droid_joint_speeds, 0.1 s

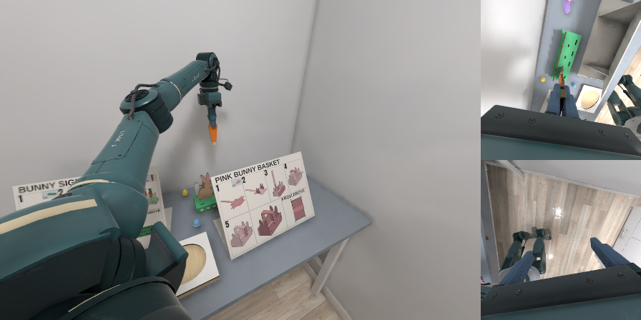R joints 26 127 -4 117 131 -95 19, 275 -395 418, 0 0 -100, 0 -100 0, 110. L joints 116 52 -98 36 -91 110 -39, 501 563 395, 0 0 -100, -37 -93 0, 6. Torso joints 436. Base. Head 41 30. Camera 98 59 589, 65 57 -50, 66 -75 0

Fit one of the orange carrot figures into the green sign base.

[0.02, 0.00, 0.00, 0.01, 0.01, 0.00, 0.01, 0.00, 0.01, 0.02, 0.00, 0.03, 0.00, 0.00, 0.01, 1.00, 0.000, 0.124, -0.076, -0.08, 0.00, 0.00]
